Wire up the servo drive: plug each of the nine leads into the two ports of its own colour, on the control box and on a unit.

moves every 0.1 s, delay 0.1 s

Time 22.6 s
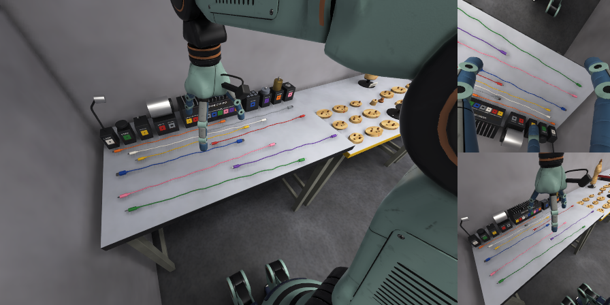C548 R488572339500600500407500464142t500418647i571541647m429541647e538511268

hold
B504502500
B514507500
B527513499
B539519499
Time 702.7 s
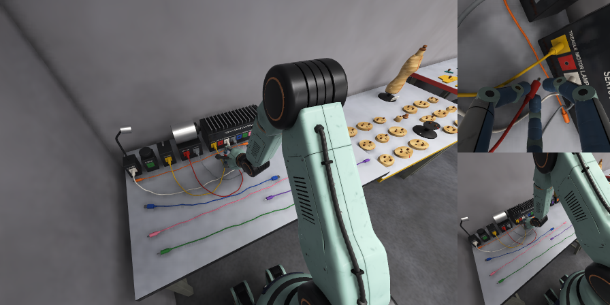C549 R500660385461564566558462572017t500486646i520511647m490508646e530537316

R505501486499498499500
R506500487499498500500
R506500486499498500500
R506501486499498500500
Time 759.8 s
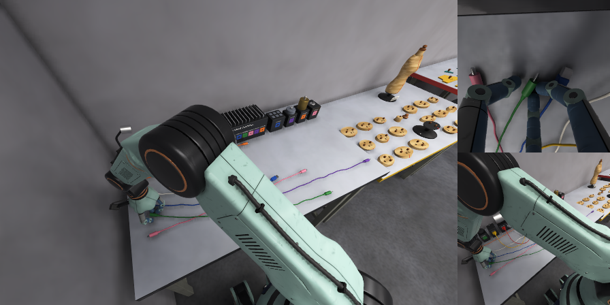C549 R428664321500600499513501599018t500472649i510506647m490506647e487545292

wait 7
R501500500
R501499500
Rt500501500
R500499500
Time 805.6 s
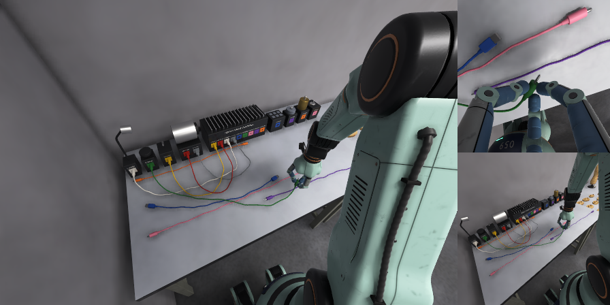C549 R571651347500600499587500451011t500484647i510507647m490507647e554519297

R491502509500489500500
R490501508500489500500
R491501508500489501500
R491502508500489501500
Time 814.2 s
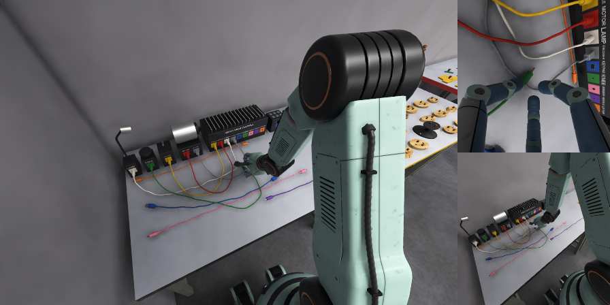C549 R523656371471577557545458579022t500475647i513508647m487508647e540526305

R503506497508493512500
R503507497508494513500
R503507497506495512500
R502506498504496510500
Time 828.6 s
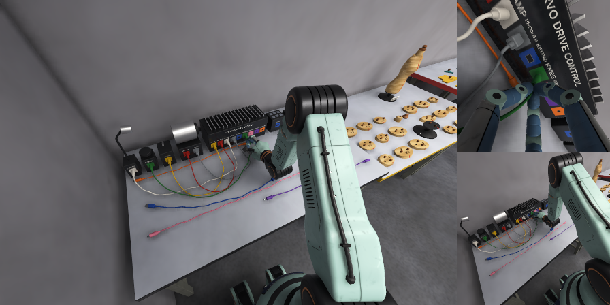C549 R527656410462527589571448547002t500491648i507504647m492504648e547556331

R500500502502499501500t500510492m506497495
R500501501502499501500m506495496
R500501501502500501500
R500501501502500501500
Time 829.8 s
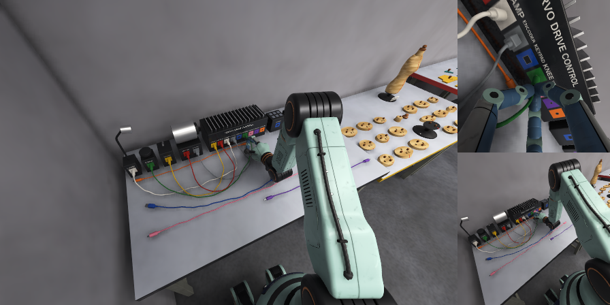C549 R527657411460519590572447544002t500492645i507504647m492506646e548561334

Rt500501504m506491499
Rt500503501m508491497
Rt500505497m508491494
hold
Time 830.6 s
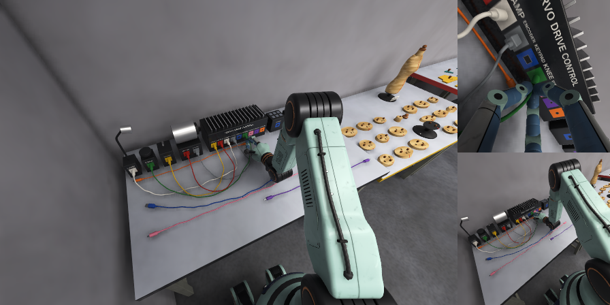C549 R527657411460519590572447544002t500489649i507504647m492503648e548561334

R497500506
R497500507t500503496m501501498
Rt500506494m502503497
R498500506t500506492m502503497
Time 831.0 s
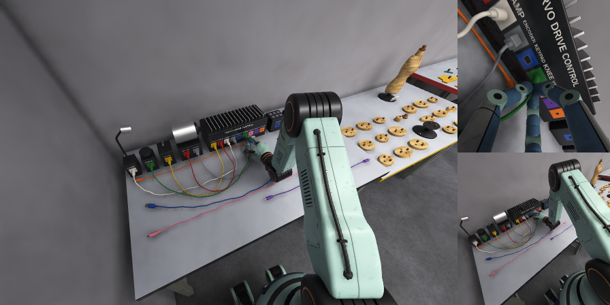C548 R526656409460519590572447544002t500489649i507504647m492503648e546560332

R499500505t500508492m504500496
R499500504t500508495i500499499m505497497
R499501504t500509498i501499499m507494498
hold
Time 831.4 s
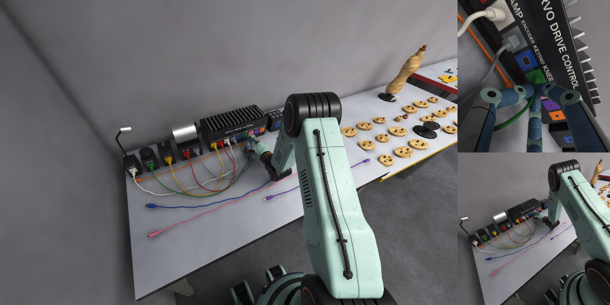C549 R527657412460519590572447544002t500492643i507504646m492507645e547561334

R498501504
Rt500499503i499498501m502494500
Rt500497505m502490500
R498499505t500496505i497497501m503487498
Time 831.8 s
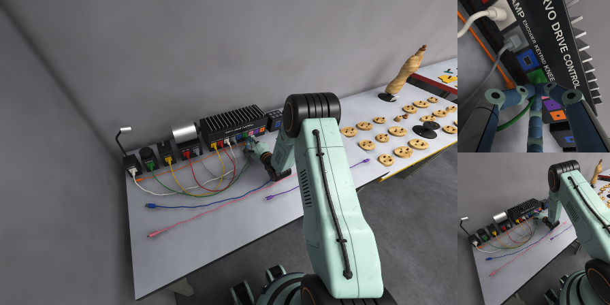C549 R527657412460519590572447544003t500493646i508505646m492508647e547561334

R498499505t500500502m505487496
R498499505t500505498i497503502m507489494
Rt500510493i498507502m509492493
hold
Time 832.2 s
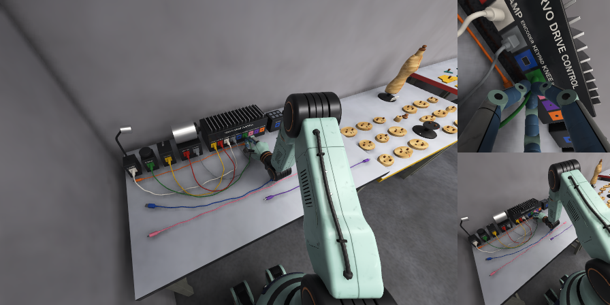C548 R525655410460519590572447544003t500487651i506500647m490501648e546560332

R498501506t500506495i502505499m504504498
R498502506t500509493i505507499m506505496
R498503505t500511492i507508500m508506495
Rt500512492i507507501m510503494
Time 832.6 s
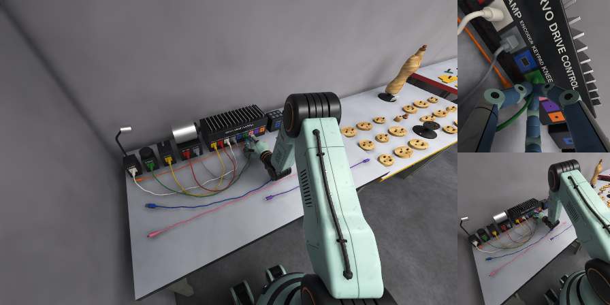C549 R526656413460519590572446544003t500490647i506504645m491505647e547561334

Rt500512494i506505503m511499495
R499500503t500510497i501500503m510492496
hold
R499498503t500497503i493492499m497491502
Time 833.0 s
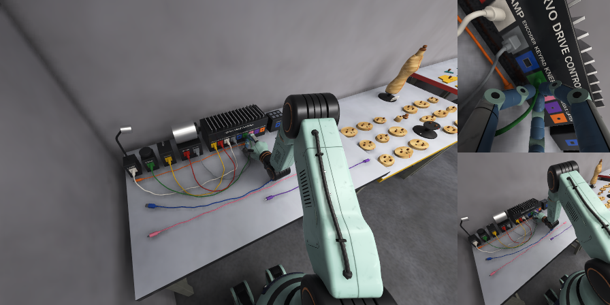C549 R526657413460519590572447544007t500494644i512510647m495511645e547562334

Rt500495503i493490499m495485501
R499499504t500495503i493489499m496483501
Rt500499500i491489496m497483498
Rt500505498i489492494m502487496
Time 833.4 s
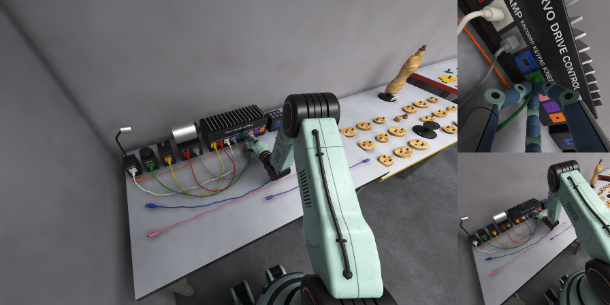C549 R526657413460519590572447544006t500487649i509503649m489502649e547561334

Rt500510495i490495493m508498495
hold
hold
Rt500505498i499501497m505516500
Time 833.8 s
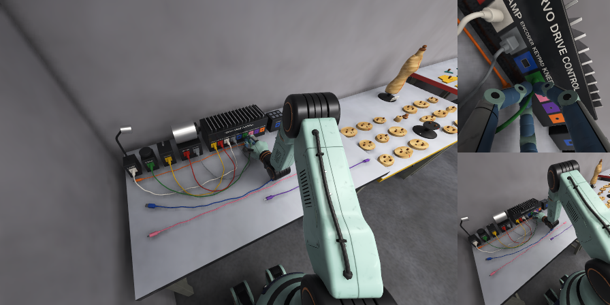C549 R526656414460519590572446544006t500490647i507504648m489493646e547561334

R499501503500500500500t500493499i509505499m496514500
Rt500489497i509504499m495512500
R500500503i510503499m491505499
Rt500488499i508503501m487498499
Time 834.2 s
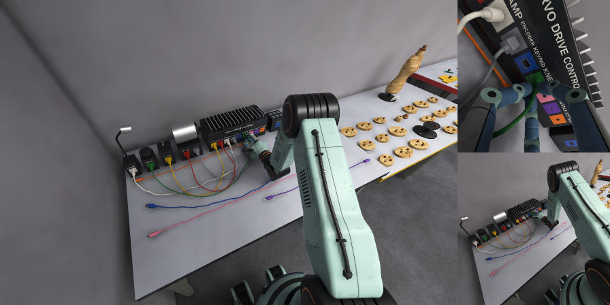C549 R526657414460519590572446544014t500486646i513508647m487504646e547562334

Rt500496502i504502501m495500501
Rt500500502m501503501
Rt500504502m505505501
hold
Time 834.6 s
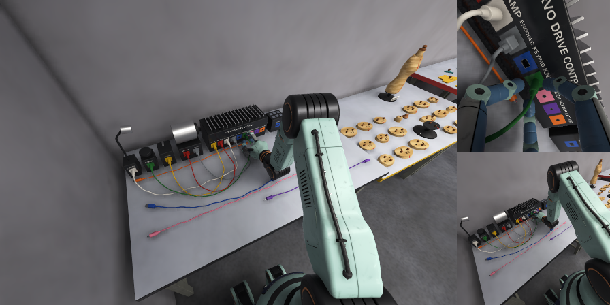C549 R526657414460519590572446544029t500477646i520511647m479505646e547562334

Ri499500499m503502500
Rt500501500
Ri500500499
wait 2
R500500499m500501500
R501500498
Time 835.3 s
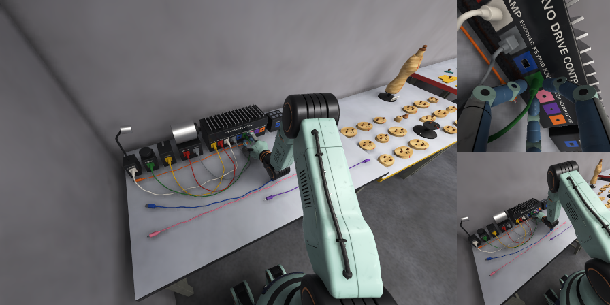C549 R526657414460519590572446544025t500481647i520511646m484509646e547562334

R502500497
R502500496501500500500
R502501496
R502501496
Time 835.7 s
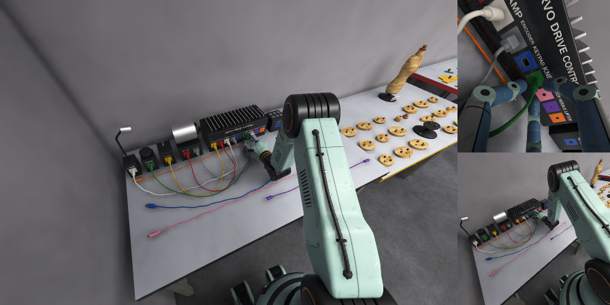C549 R526657413460518590572446543025t500481647i520511646m484510646e547562334

hold
R501499499501499500500
hold
hold
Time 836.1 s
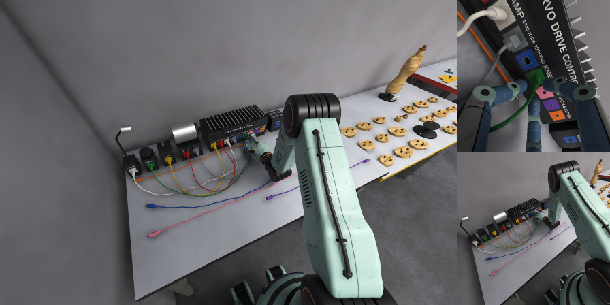C549 R527657412459517590572446543025t500481647i520511646m484510646e548562334

hold
Rt500511500i491495501m509495501
hold
Ri491495501m508495500
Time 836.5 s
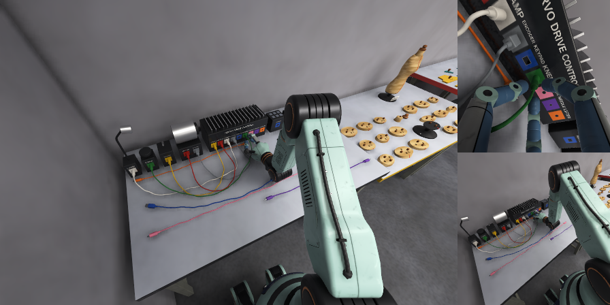C549 R527657412459517590572446543017t500486647i517509647m487508647e548562334

Ri492496499
Rt500504499
Rt500506498m503498498
Rt500507497m504497497
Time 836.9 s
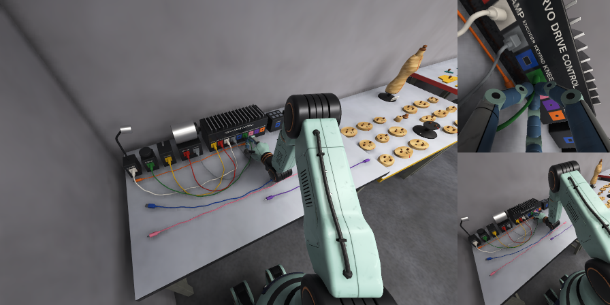C549 R527657412459517590572446543004t500491647i508505647m491505647e548562334

Rt500507497i497498499m506495497
Ri496497498m507494497
Rt500507496i495495497m507493496
Ri494495496m508492495
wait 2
R499501500
hold
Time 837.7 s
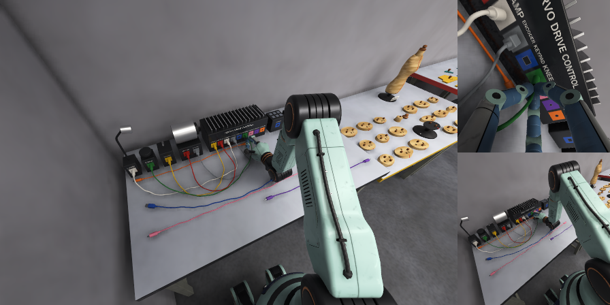C549 R527657412459517590572446543002t500491647i508504647m492504647e548562334

R499500501
R499500502
hold
R499499502
R499500503
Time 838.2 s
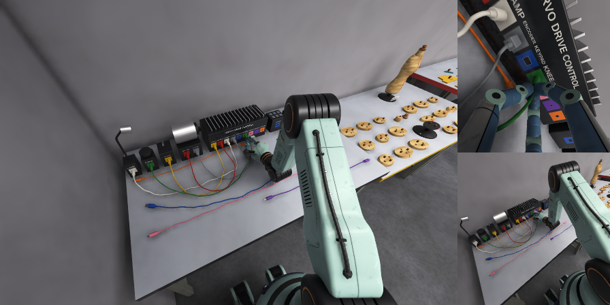C549 R527657412459517590572446543002t500491647i508504647m492504647e548562334

hold
R499500504t500501500i499500500m501500499
R499500505t500502499
R499501504t500503499i498500499m503499498
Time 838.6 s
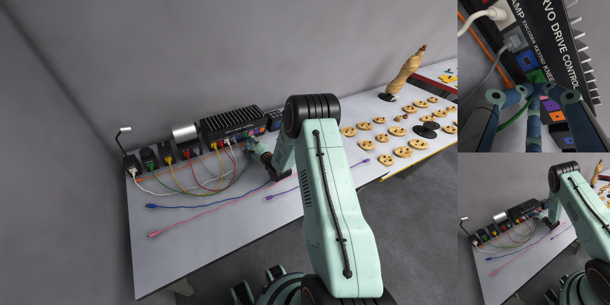C549 R527657412459517590572446543003t500491647i508504647m492505647e548562334

R498501504t500504498i497500499m504498498
R497501504t500505498i496499499m506497498
R497500504t500506497m507496497
R497500505
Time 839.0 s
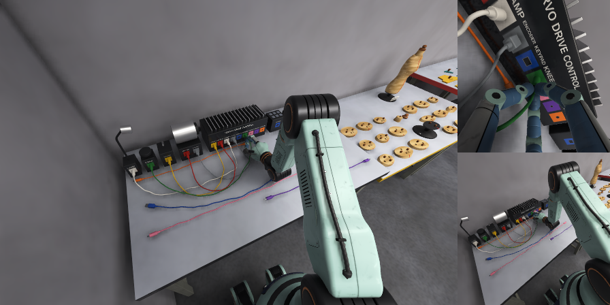C549 R526657413459517590572446543003t500491647i508505647m492505647e547562335

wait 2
Rt500501500i499498499m502499500
Ri498497498m503498499
Rt500503499i498496497m504497499
Rt500504498i497496498m505496498
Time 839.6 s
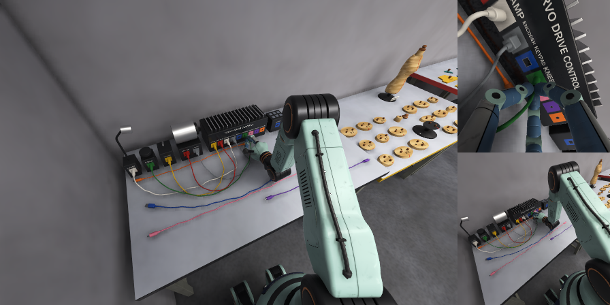C549 R526657413459517590572446543003t500491647i507505647m491505647e547562335

Rt500506497m507496497
R499500503t500507497i496495499m508496496
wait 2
R499500505t500502499i499500500m502500499
Rt500503498m503499498
R499501505t500505497m504499497
Rt500507496m506499496
Rt500509496i498501500m507499496
R498501505t500511495m508498496
R498501504
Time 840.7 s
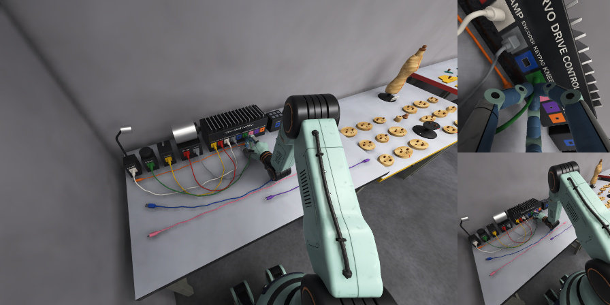C549 R526657413459517589572446543003t500491647i507504646m492505646e547562335

R498500504
R498499505
Rt500500501i499498500m502498500
Ri499497500m503496500
R499500505t500501500i499496501m504494500
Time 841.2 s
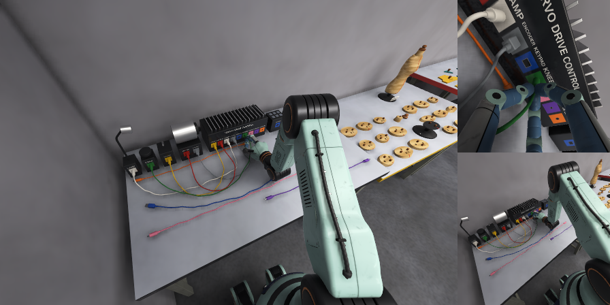C549 R526657413459517590572446543003t500491647i507505646m491506647e547562335

Rt500503497i500496501m507494498
Rt500506495m509495496
Rt500509494i501499501m510496494
hold
hold
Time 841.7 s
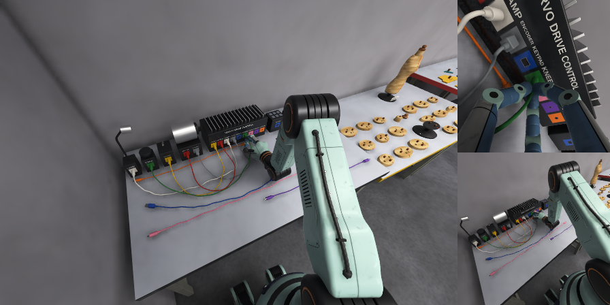C548 R525655411459517590572446543002t500489647i507503647m492503648e546561333

R498501503
R499501502
R499501501
R500501499
R500501499
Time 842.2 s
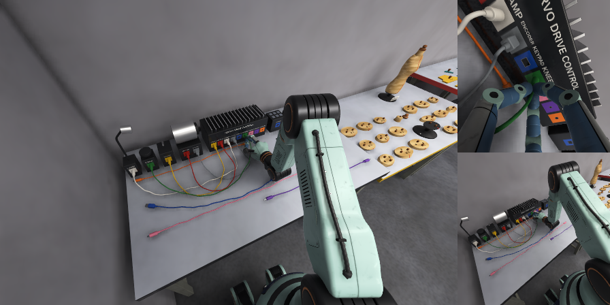C549 R526657413459517590572446543002t500489647i507503647m492504648e547562334

R501501499t500503500i500501499m501500498
Rt500505500i499501498m502499497
Rt500507500i498501497m503499496
Rt500508498m505497496
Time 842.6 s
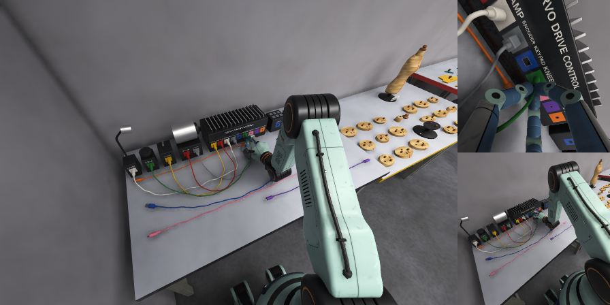C549 R527657412459517590572446543003t500491648i508505647m492505647e548562334

Rt500509497i497499498m506496497
Rt500494499i508505499m495502498
Rt500490497i509505499m491504499
Rt500490497i509505499m491504499
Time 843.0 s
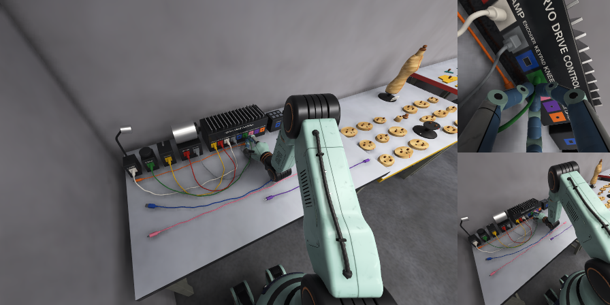C549 R527657412459517590572446543007t500490648i510507645m490506645e548562334

Rt500488499i509505501m491505501
Rt500495501i505502501m497502501
Rt500499502i503500502m500500502
Rt500502501
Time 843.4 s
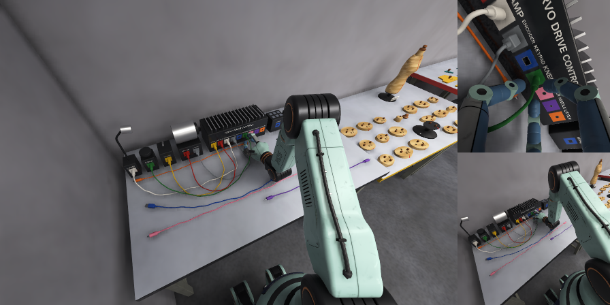C549 R527657412459517590572446543028t500478646i519512645m482511646e548562334

Rt500502500
Rm501499500
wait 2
R500497499
R501492497
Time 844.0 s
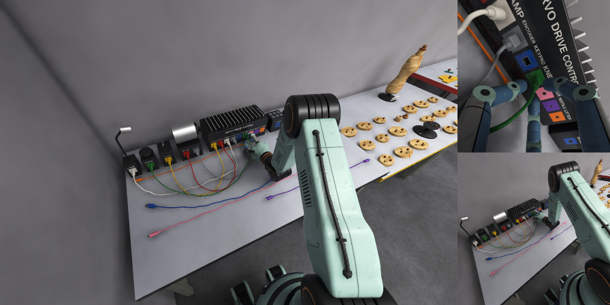C549 R527657412459517590572446543026t500481647i520511647m483510647e548562334

R502484495500501500500
R503478492500502499500
R505474488499502494500
R506475487497503488500
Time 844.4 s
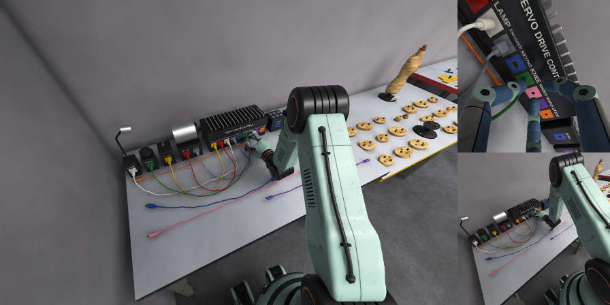C549 R528649409461518590572445542026t500481647i520511647m483510647e548556331

R505480489496504485500
R503487493496503484500
R504491496496503484500
R504492497496503484500
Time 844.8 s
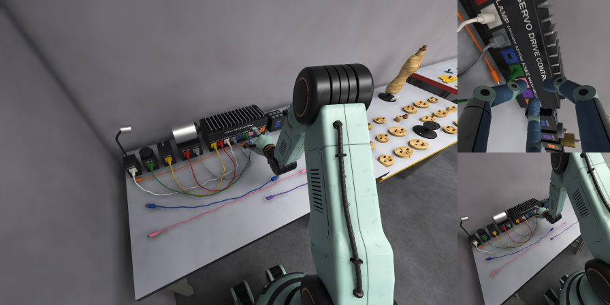C549 R530642405471531591559432542026t500481647i520511647m483510647e545541322

R504493498495502484500
R505493499494502483500
R505494499493501484500
R505495500493501485500
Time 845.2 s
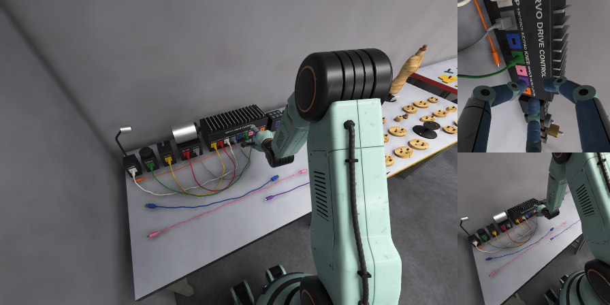C549 R533639404483543589543422546026t500481647i520511647m483510647e543533315

R506495502492500485500
R506496502491500486500
R506497502490499487500
R506497502489498487500
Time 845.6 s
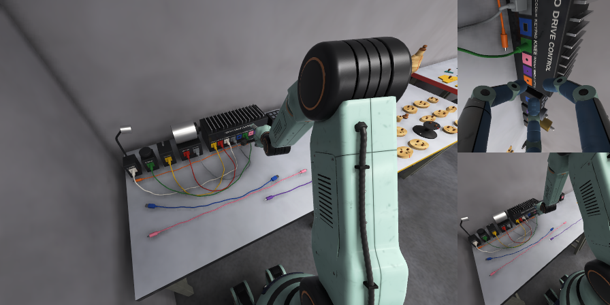C549 R536638405494556582525421556026t500481647i520511647m483510647e541528309

R505498503488497489500
R504498504487496491500
R504499504486494493500
R505501503486493494500
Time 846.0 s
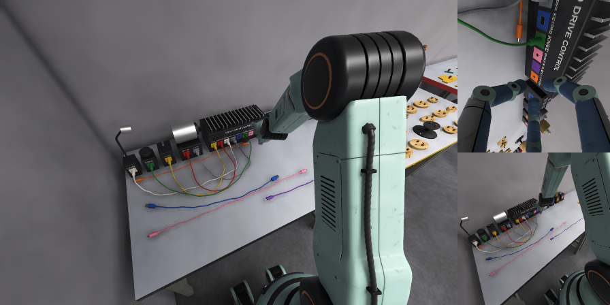C549 R538637406499571570509430571026t500481647i520511647m483510647e541526306

R507504502487494496500
R503504503490494499500
R501504504492493501500
R502505505491492502500
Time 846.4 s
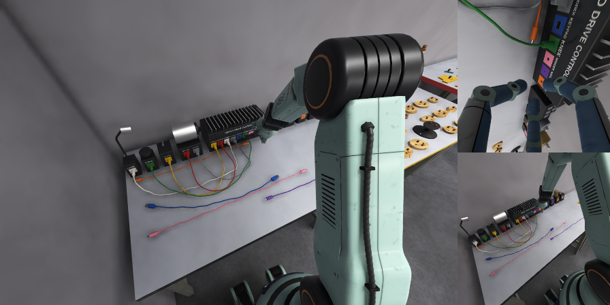C549 R539639407496582557499443582026t500481647i520511647m483510647e543527308

R503508506489490503500
R504510506489488505500
R503512506491488507500
R504512507493488509500
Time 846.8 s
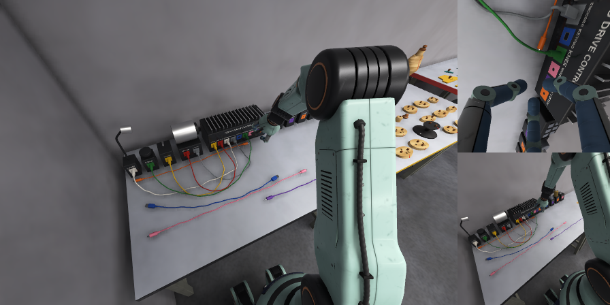C549 R540643408483589542488456589026t500481647i520511647m483510647e546532313

R504512508494487510500
R503512507495487510500
R502513506497487511500
R501514506499488512500
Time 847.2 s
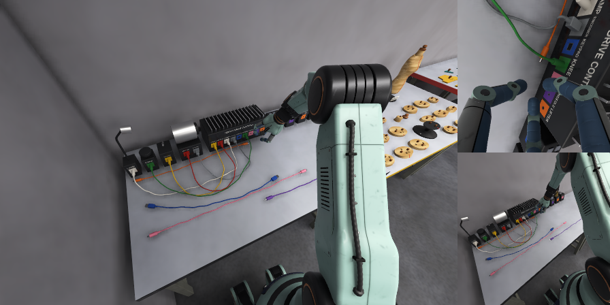C549 R541648411464589529477462589026t500481647i520511647m483510647e552541322

R500514506500488512500
R499513506502488512500
R497514507503489512500
R496513507503491510500
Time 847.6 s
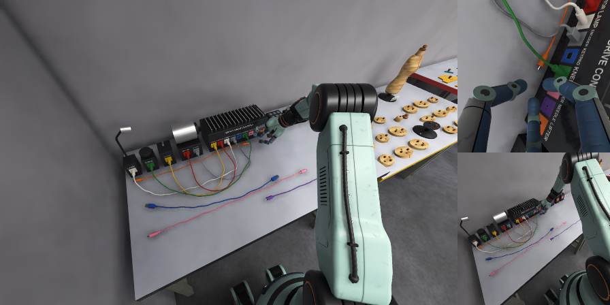C549 R540654414444580521468456584026t500481647i520511647m483510647e559553329

R495512506503492508500
R496509505503494506500
R498505504502497504500
R499502502
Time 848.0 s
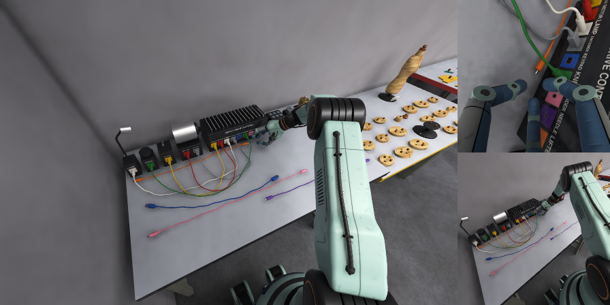C549 R538658416433573517464449578026t500481647i520511647m483510647e563564334

hold
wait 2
Rt500498500i502501499m502499500
R500500500500499500500i504503501
hold
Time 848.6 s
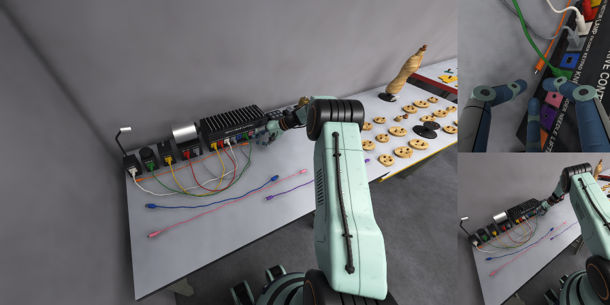C549 R537658416433572517465448578026t500480647i520511647m483510647e563566335

R500500500500500500500i504502501m502499500
Ri504502501
Ri504502501m502499500
Ri504502501m502499500
Ri504502501
